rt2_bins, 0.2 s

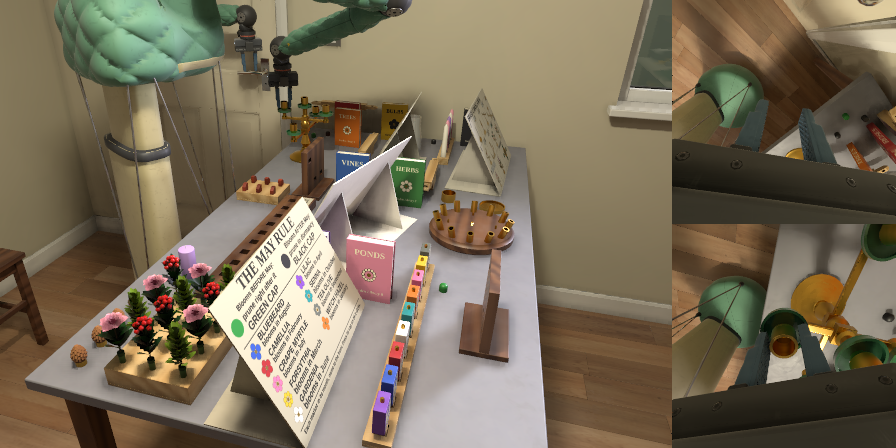R 457 -35 212, 0 0 -100, 85 -53 0, 32. L 525 282 292, 0 0 -100, 89 -45 1, 36. Base. Camera -763 -1639 750, 60 64 -47, 73 -68 0

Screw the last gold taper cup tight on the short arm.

0 128 128 127 128 128 40 215 128 128 128 128 128 128 172 128 128 128
